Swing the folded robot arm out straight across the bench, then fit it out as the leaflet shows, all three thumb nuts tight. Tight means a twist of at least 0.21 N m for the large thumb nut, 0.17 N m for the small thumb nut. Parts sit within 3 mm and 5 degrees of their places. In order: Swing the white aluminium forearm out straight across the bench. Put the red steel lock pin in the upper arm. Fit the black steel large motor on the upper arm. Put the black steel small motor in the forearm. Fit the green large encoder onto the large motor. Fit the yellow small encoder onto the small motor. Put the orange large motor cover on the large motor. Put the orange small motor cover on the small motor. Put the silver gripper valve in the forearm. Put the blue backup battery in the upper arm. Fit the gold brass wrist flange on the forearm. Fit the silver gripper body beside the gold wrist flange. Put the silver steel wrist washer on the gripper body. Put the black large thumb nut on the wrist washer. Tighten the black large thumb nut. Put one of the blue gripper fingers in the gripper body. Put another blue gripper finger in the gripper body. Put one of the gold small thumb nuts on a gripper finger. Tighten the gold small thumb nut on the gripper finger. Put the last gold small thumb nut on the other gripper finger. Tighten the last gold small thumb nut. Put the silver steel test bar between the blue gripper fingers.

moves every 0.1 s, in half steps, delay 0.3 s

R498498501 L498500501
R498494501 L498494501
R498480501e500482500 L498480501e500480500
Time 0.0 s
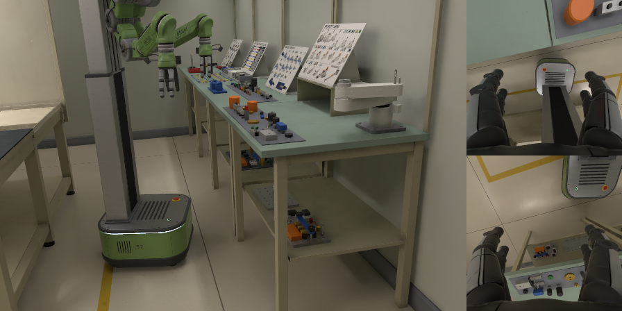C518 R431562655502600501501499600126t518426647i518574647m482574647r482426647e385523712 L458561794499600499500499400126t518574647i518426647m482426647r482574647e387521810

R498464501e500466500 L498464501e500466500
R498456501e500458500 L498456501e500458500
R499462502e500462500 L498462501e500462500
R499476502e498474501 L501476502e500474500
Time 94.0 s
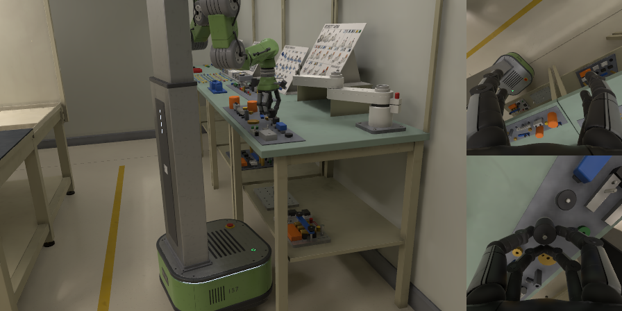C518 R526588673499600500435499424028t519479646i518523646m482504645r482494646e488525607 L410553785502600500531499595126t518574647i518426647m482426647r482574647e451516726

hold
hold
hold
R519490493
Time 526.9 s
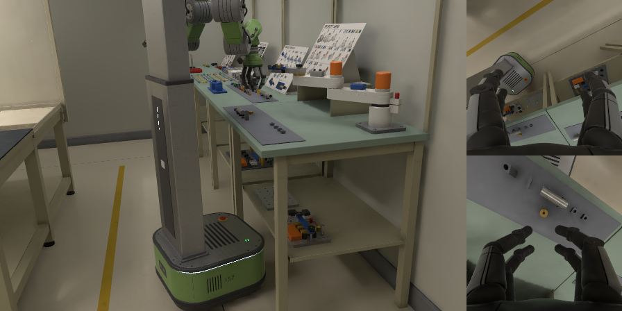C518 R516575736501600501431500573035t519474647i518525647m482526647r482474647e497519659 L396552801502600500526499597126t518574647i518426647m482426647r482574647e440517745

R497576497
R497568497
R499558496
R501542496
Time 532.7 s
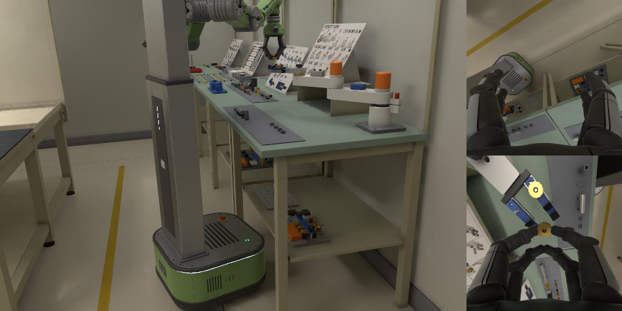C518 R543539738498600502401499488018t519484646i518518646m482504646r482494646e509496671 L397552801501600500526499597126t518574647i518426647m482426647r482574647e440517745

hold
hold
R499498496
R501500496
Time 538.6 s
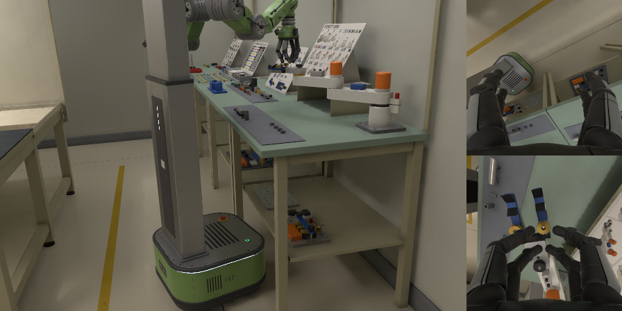C518 R558543725503600497567500574033t518475647i518525646m482515647r482484647e511504668 L397552801502600500526499597126t518574647i518426647m482426647r482574647e440517745

R500498515501382498500
R496498514501382498500
R493498512501382498500
R491500511501382498500
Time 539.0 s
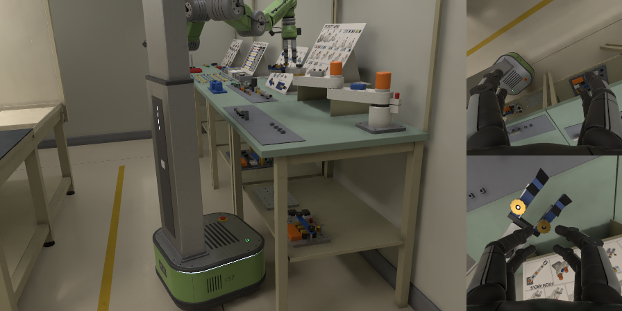C518 R559543730506600502487499599032t518476647i518524647m482523647r482477647e511501669 L397552801502600500526499597126t518574647i518426647m482426647r482574647e440517745

R488498510503382497500
R485498504504384499500
R484500501504386499500
R485504498504406499500
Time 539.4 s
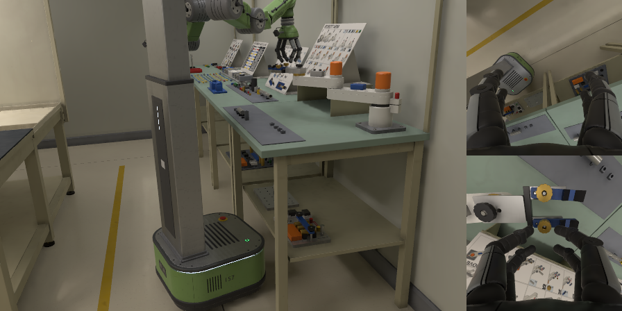C518 R556543734504600507416499554032t518476647i518524647m482524647r482477647e510499668 L397552801502600500526499597126t518574647i518426647m482426647r482574647e440517745

R489508497504432499500
R495512497502462499500
R499512498
R499508498501498502500
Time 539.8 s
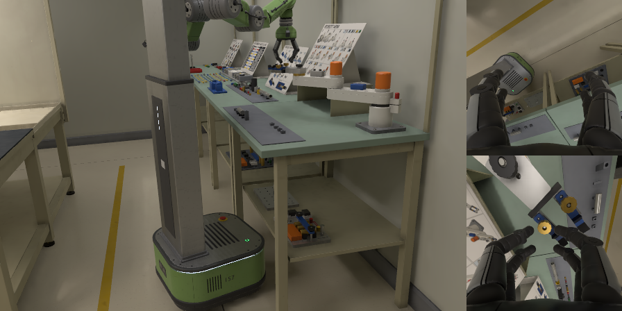C518 R551543734498599510401499488032t518476647i518524647m482524647r482477647e509497666 L397552801502600500526499597126t518574647i518426647m482426647r482574647e440517745

hold
R499498496500500500500
R499498496
Rt500503500i500497500m500497500r500503500
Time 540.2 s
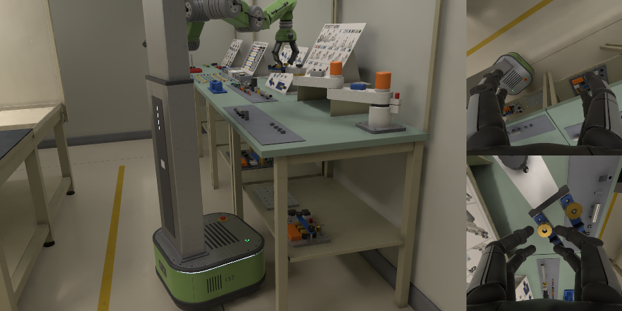C518 R551545734497599510402499481032t518476647i518524647m482524647r482477647e509498666 L397552801502600500526499597126t518574647i518426647m482426647r482574647e440517745

Rt500506500i500495500m500495500r500505500
Ri500495500m500495500
Rt500506500i500495500m500495500r500505500
Ri500495500m500495500r500505500
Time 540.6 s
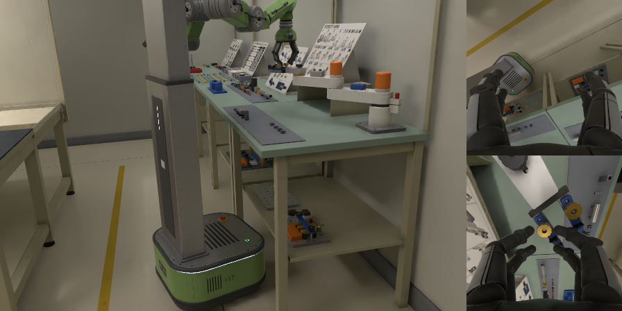C518 R551545734497599510402499481027t518479647i518522647m482522647r482479647e509498666 L397552801502600500526499597126t518574647i518426647m482426647r482574647e440517745

Rt500504498i500494498m500495498r500505498
Rt500512495i500482493m500484493r500516493
Rt500520490i500472486m500475487r500525487
Rm500479489r500521489
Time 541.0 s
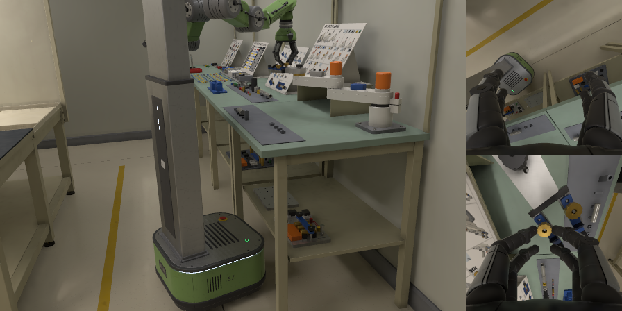C518 R551545734497599510402499481020t518483647i518519647m482516646r482485646e509498666 L397552801502600500526499597126t518574647i518426647m482426647r482574647e440517745

Rt500520491i500472487m500485493r500515493
R499498498502502499500t500519492i500473488
R501498498500516500500m500486494r500514494
R505498496500532500500i500474488r500513493
R508498498500556500500t500517492i500476489m500488494r500512494
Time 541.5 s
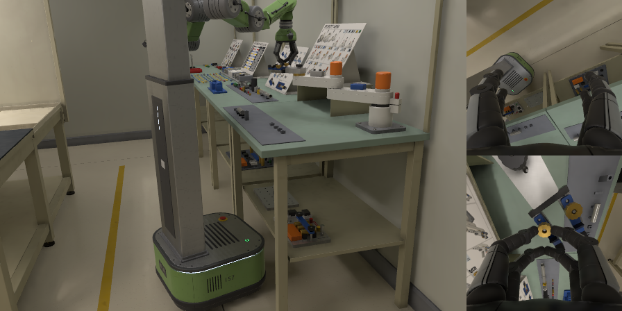C518 R551545734497599510402499482017t518484646i518517646m482506642r482495642e509498666 L397552801502600500526499597126t518574647i518426647m482426647r482574647e440517745

R512498497500578500500t500516493i500477490m500490495r500510495
R513498494500594500500t500514494i500479491m500492496r500508496
R512498492500604500500t500514495i500480492m500493497r500507497
R511498488500608500500t500513495i500481493
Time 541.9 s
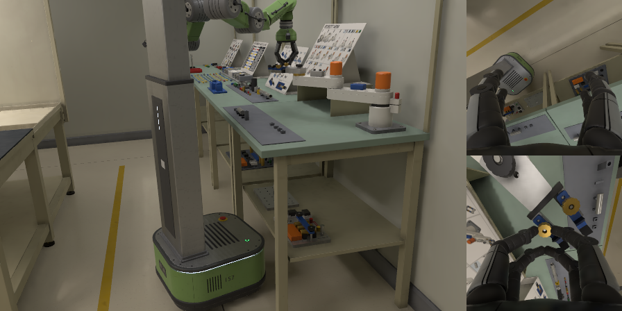C518 R553545734500599511401499512017t518484646i518518646m482506642r482495642e509500666 L397552801502600500526499597126t518574647i518426647m482426647r482574647e440517745

R509500487500608500500m500494497r500506497
R506500486500608500500t500513495i500482493
R504500484500608500500t500512495i500484494m500496498r500504498
R501500483500608500500t500511496i500485495
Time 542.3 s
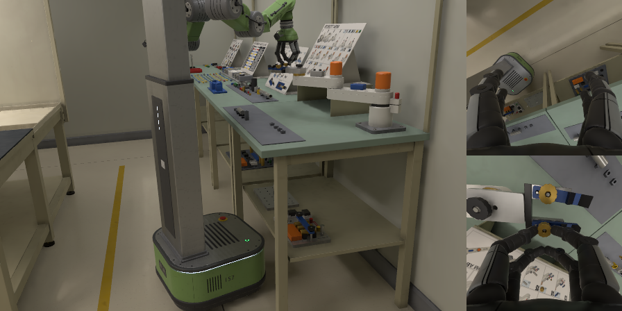C518 R557545733507599508436499577018t518484647i518518646m482506643r482494643e509504667 L397552801502600500526499597126t518574647i518426647m482426647r482574647e440517745

R499500484500610500500m500497499r500503499
R496500485500608500500i500486495
R494500485500610500500
R492500486500608500500t500511496i500487495m500498499r500502499
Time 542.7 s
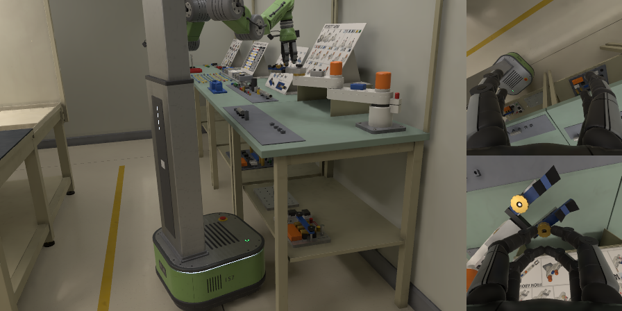C518 R559545728511599500510499599018t518483647i518517646m482506643r482494643e510506668 L397552801502600500526499597126t518574647i518426647m482426647r482574647e440517745

R490498488500604500500t500510496i500488495
R491500490500590500500
R494500493500568500500i500489496m500499499r500501499
R496500495501538502500m500498499r500502499
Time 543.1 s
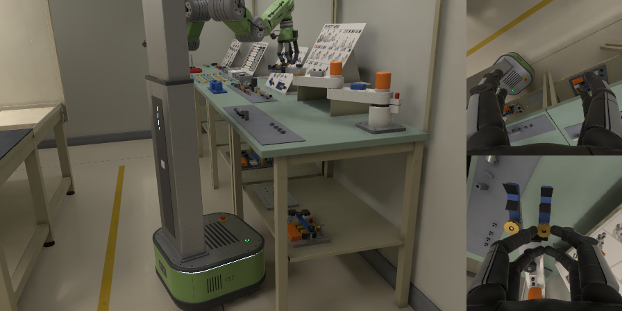C518 R557545724508599492578499562018t518483647i518517646m482507643r482493643e511508669 L396552801502600500526499597126t518574647i518426647m482426647r482574647e440517745

R499500496t500512496i500487496m500497499r500503499
Rt500514495i500485495m500495498r500505498
Ri500484494m500494498r500506498
Rt500510496i500488495m500496498r500504498
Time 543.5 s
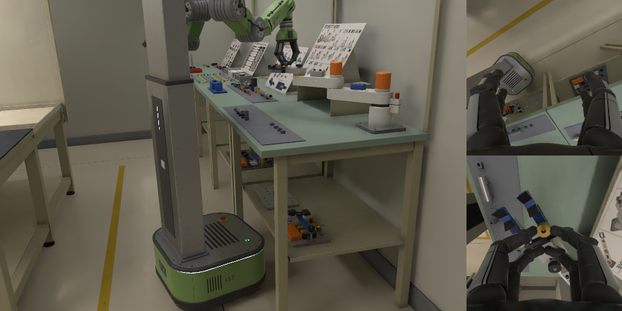C518 R555545723503599490597499525018t518483647i518517646m482507643r482493643e511507669 L396552801502600500526499597126t518574647i518426647m482426647r482574647e440517745

R501498498t500503499i500496499m500499500r500501500
R501498498500498500500t500499500i500501500m500501500r500499500
R501492498t500499500i500502500m500502500r500498500
R501484498500492500500t500499500i500502500m500502500r500498500
R504484499500472500500t500498500i500503500m500503500r500497500
R506488500500448500500t500495499i500506500m500509501r500491501
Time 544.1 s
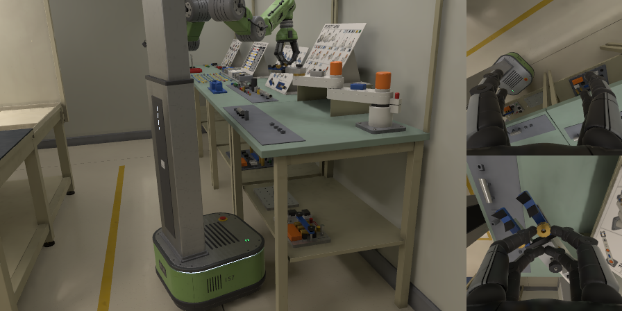C518 R556545723503599490597499526021t518481647i518518647m482507643r482493643e511506669 L397552801502600500526499597126t518574647i518426647m482426647r482574647e440517745

R507494504500420500500t500496499i500504500m500511502r500489502
R510498506500396500500m500511503r500489503
R509500510500384500500m500508502r500492502
R507500510500382500500
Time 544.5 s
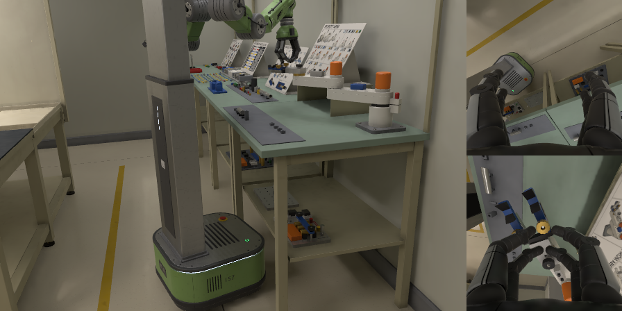C518 R557542724506599491586499551028t518477647i518522647m482513644r482488644e511504669 L397552801502600500526499597126t518574647i518426647m482426647r482574647e440517745

R504498513502382499500m500503501r500497501
R501498512502384499500
R495498512500384500500
R493498512500382500500
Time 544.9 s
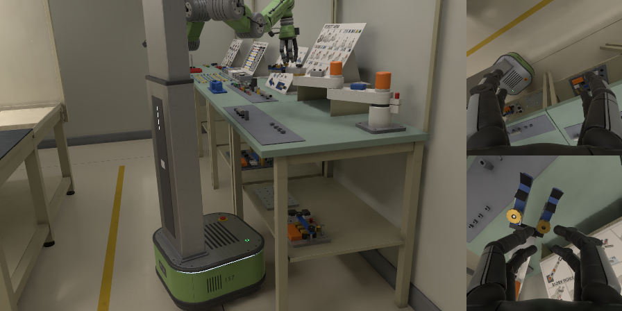C518 R559542728510599498519500598031t518476646i518523647m482522646r482478646e510503668 L397552801502600500526499597126t518574647i518426647m482426647r482574647e440517745

R491498511502382499500
R488500508502384499500
R485498506500382500500
R484500502500386500500
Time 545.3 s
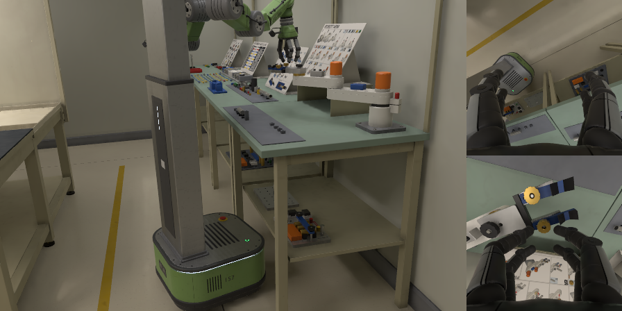C518 R557542733508599507437500578031t518476646i518523647m482523647r482477647e510501667 L397552801502600500526499597126t518574647i518426647m482426647r482574647e440517745

R487504499500406500500
R491508496500432500500
R495512495500462500500
R497514497
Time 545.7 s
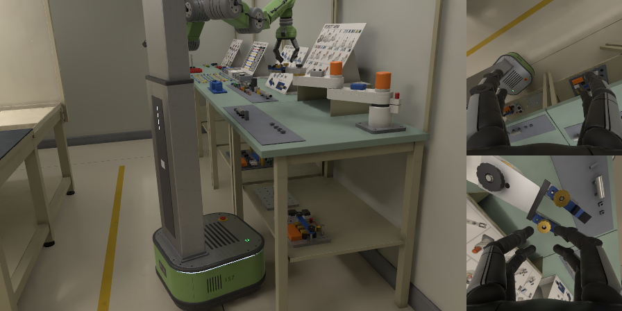C518 R552543734500599510400499506031t518476646i518523647m482523647r482477647e509498667 L397552801502600500526499597126t518574647i518426647m482426647r482574647e440517745

R499510496502496499500
hold
hold
R499498498
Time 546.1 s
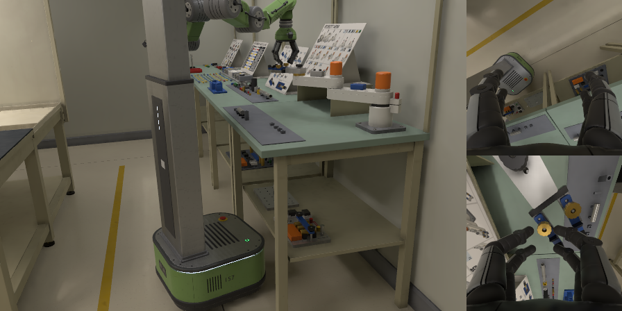C518 R551545734497599510402499481031t518476646i518523647m482523647r482477647e509499666 L397552801502600500526499597126t518574647i518426647m482426647r482574647e440517745

Rt500502500i500497500m500497500r500503500
Rt500504500i500495500m500495500r500505500
Rt500504500m500495500r500505500
Rt500504500i500495500m500495500r500505500
Rt500504500i500499500m500495500r500505500
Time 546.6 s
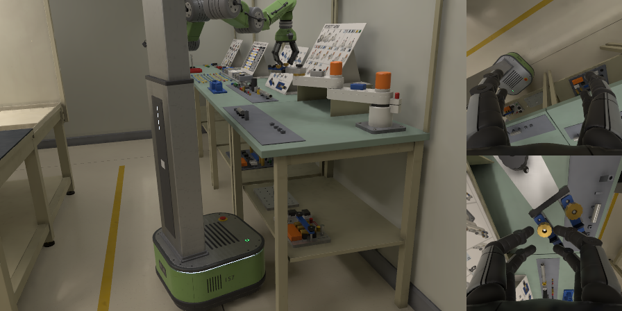C518 R551545734498599511402500481027t518478646i518521647m482521647r482479647e509499666 L397552801502600500526499597126t518574647i518426647m482426647r482574647e440517745

Rt500504500
Rt500503499i500493498m500494498r500506498
Rt500511495i500480492m500483492r500517492
Rt500518491i500469485m500474486r500526486
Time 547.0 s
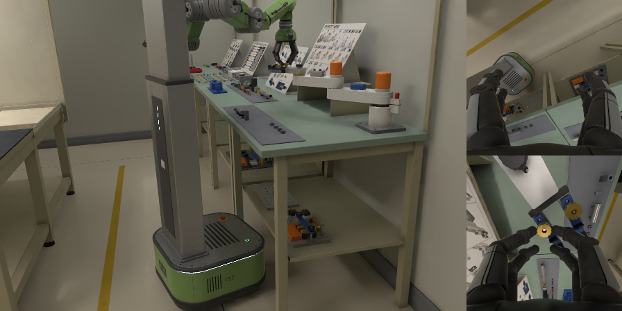C518 R551545734498599511402500481021t518482647i518520647m482516647r482484647e509499666 L397552801502600500526499597126t518574647i518426647m482426647r482574647e440517745

Rt501519491
R501498498500504500500t501519492i500470486m500482491r500518491
R503498497500516500500m500483491r500517491
R505498496500532500500
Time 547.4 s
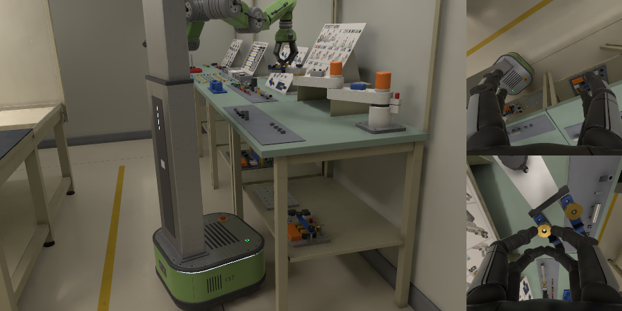C518 R551545734497599511402500481017t518484646i518517646m482505642r482495642e509499666 L397552801502600500526499597126t518574647i518426647m482426647r482574647e440517745

R508498498500556500500t500518492i500471486m500484491r500516491
R511500495500578500500t500517492i500473487m500485492r500515492
R512498492500594500500t500516493i500474488m500486493r500514493
R512498490500604500500m500487494r500513494
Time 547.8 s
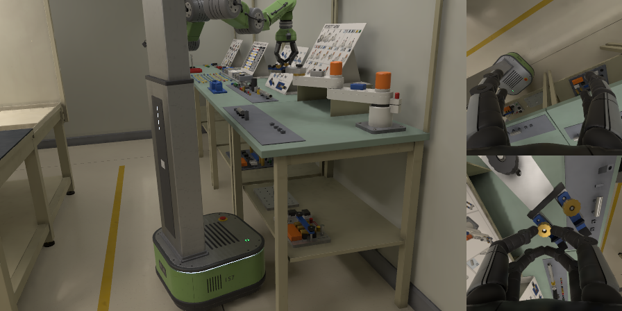C518 R552545734500599511400499505017t519484646i518517646m482505642r482495642e509500666 L397552801502600500526499597126t518574647i518426647m482426647r482574647e440517745

R511498488500608500500i500475489
R510498485500608500500
R508500483500608500500t500515494m500488494r500512494
R504500484500608500500i501476490
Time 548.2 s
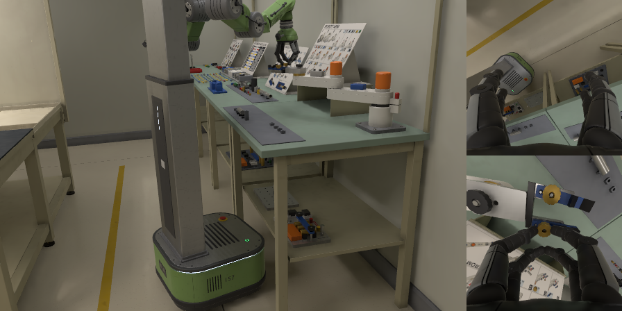C518 R557545733507599508429499571017t519484646i518517646m482506643r482495643e509504667 L397552801502600500526499597126t518574647i518426647m482426647r482574647e440517745

R501498483500608500500t500514494i501477490m500489494r500511494
R499498482500608500500i501478491m500489495r500511495
R495500483500608500500t500514495i501478491m500490496r500510496
R493500483500608500500t500513495i501479492r500509496
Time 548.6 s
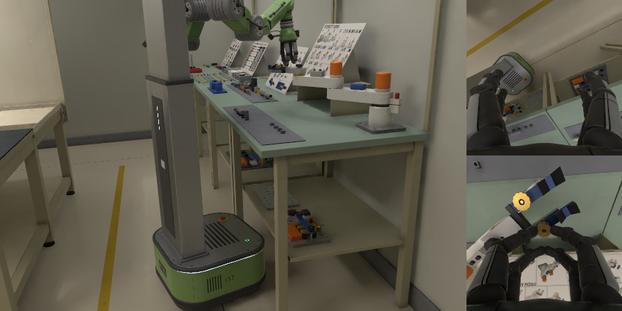C518 R559545729511599501501499600018t519483646i518517647m482506643r482495643e510507668 L397552801502600500526499597126t518574647i518426647m482426647r482574647e440517745

R490498486500608500500i501479492m500491496
R488500487500604500500t500512495i501481492m500492496r500508496
R491500490500588500500i501482493m500493497r500507497
R492498494500566500500t500511496i501483493m500494497r500506497
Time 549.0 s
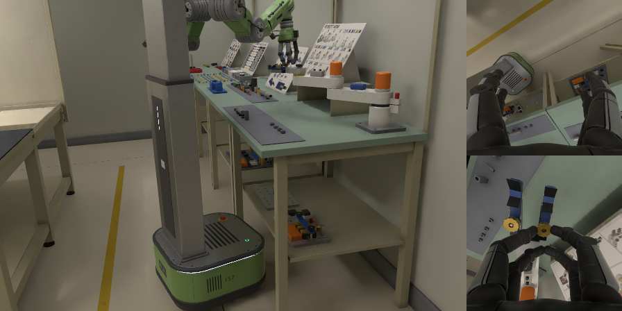C518 R558545725508599493573499569018t519483646i518517647m482506643r482494643e511508669 L397552801502600500526499597126t518574647i518426647m482426647r482574647e440517745

R496498495500536500500t500511496i501484494m500495497r500505497
Ri501485494
Ri501485494
Rt500512495i501483493m500493497r500507497
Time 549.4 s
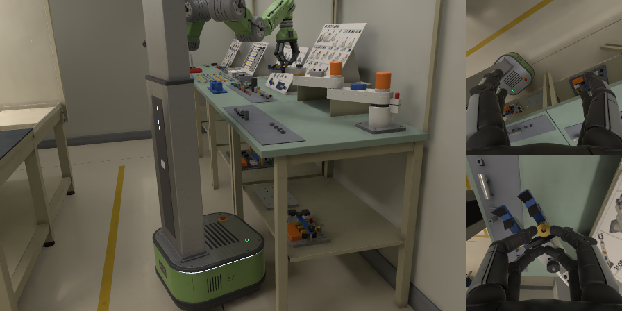C518 R556545723504599490597499526018t519482646i518517647m482506643r482494643e511507669 L397552801502600500526499597126t518574647i518426647m482426647r482574647e440517745

Rt500510497i501487495m500494498r500506498
Rt500503499i500495499m500498499r500502499
R499498498t500499500i500501500m500501500r500499500
R499490498500498500500t500499500m500501500r500499500
R501484498500492500500t500498500i500502500m500502500r500498500
R504484499500474500500t500498500i500502500m500503500r500497500
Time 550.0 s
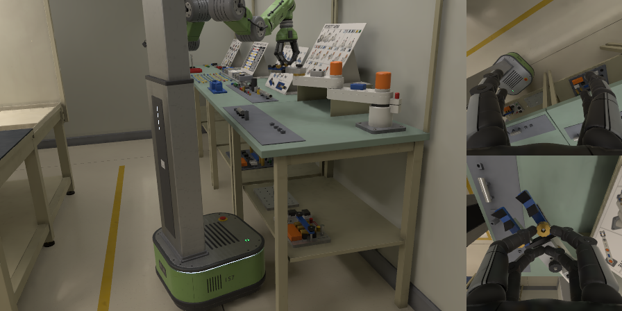C518 R556545723504599490597499526020t519481647i518517647m482507643r482493643e511507669 L397552801502600500526499597126t518574647i518426647m482426647r482574647e440517745

R506490500500450500500t500495500i500506500m500508501r500492501
R507494504500418500500t500497500m500512502r500488502
R510498507500394500500m500512503r500489503
R509498510500384500500r500491502
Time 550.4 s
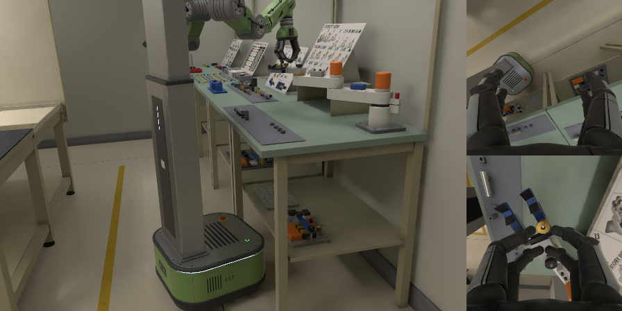C518 R557542723506599490590499544026t519478647i518520647m482510644r482490643e511504669 L397552801502600500526499597126t518574647i518426647m482426647r482574647e440517745

R507498510500382500500m500505502
R503498512500384500500
R500498515500382500500m500502500
R496500514501382502500
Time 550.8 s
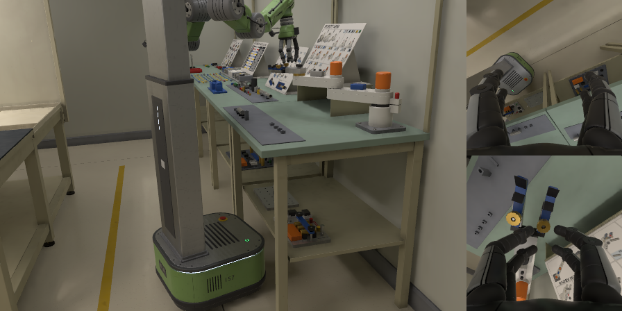C518 R559542727511599497530500596031t519476647i518524647m482522646r482478646e510504669 L397552801502600500526499597126t518574647i518426647m482426647r482574647e440517745

R493498512500382500500
R490500509502384499500
R488500508502384499500r500499500
R487498504500382500500
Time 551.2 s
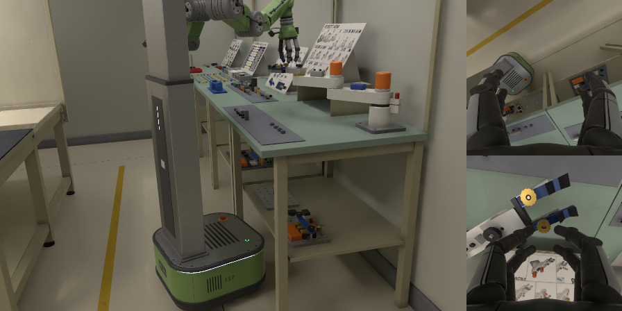C518 R558542732509599506446500584031t519476647i518524647m482523647r482477646e510502668 L397552801502600500526499597126t518574647i518426647m482426647r482574647e440517745

R486500502500386500500
R487504499500406500500
R489508499500432500500
R493512496500462500500
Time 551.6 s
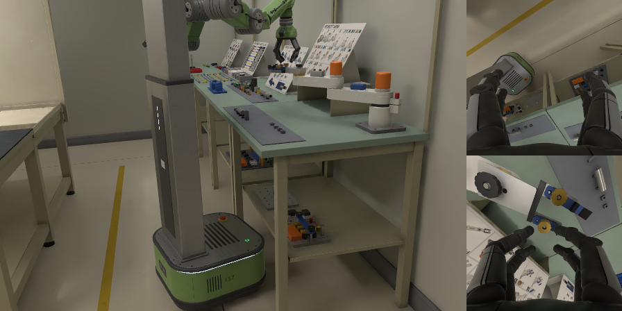C518 R553542734501599511401499515031t519476647i518524647m482523646r482477646e509499666 L397552801502600500526499597126t518574647i518426647m482426647r482574647e440517745

R497514497500484500500
R501510496
hold
hold
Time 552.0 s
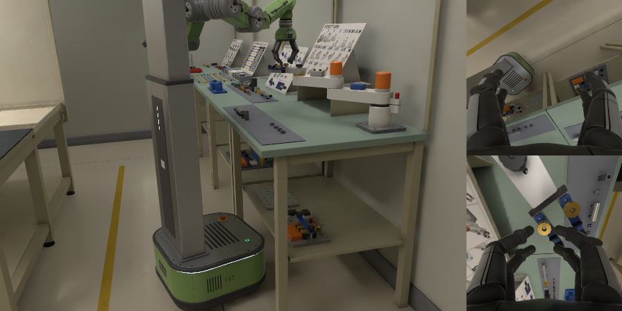C518 R551545734497599510402499481031t519476647i518524647m482523646r482476646e509498666 L397552801502600500526499597126t518574647i518426647m482426647r482574647e440517745

hold
Rt500506500i500494500m500495500r500504500
hold
Rt500506500r500504500
Rt500505499i500494499m500495500r500504500
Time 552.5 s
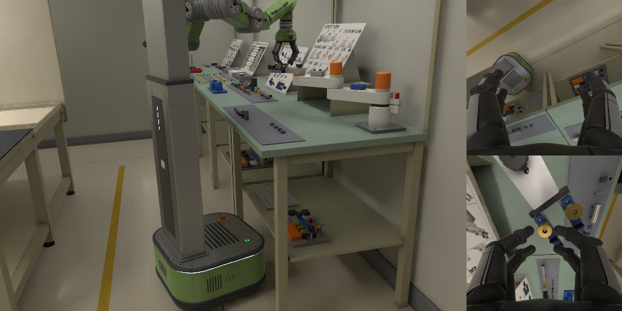C518 R551545734498599510402499481030t519477647i518523647m482523646r482477646e509499666 L397552801502600500526499597126t518574647i518426647m482426647r482574647e440517745

Rt500501499i500499499m500495500r500504500
Rr500504500
Rt500505498i500492497m500495498r500505498
Rt500514495i500479492m500484493r500516493
